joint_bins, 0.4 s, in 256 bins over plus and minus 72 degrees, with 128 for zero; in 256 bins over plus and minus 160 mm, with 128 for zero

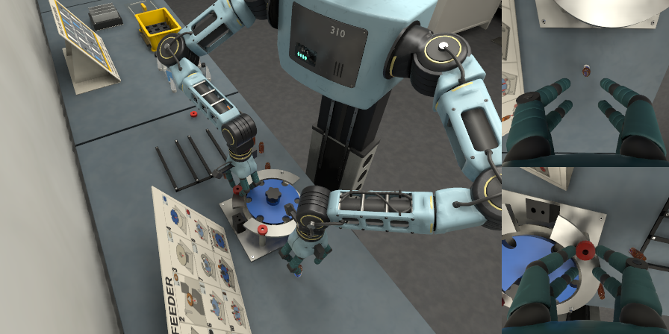R joints 55 35 -94 115 -126 82 0, 324 -73 943, 0 0 -100, -9 -100 0, 25, tips 18 -20 131, 19 21 131, -19 18 131, -19 -19 131. L joints 64 56 -93 113 65 -73 43, 390 209 964, 0 0 -100, -95 31 0, 40, tips 19 28 131, 19 -29 131, -19 -28 131, -19 28 131. Torso joints 877. Base. Camera 742 396 1753, -46 -47 -76, -70 71 -2

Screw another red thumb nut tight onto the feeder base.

128 128 128 128 128 128 128 60 128 126 128 128 131 128 128 124 128 128 132 128 128 128 128 128 128 128 128 92 128 128 128 128 128 128 128 128 128 128 128 128 128 128 128 128
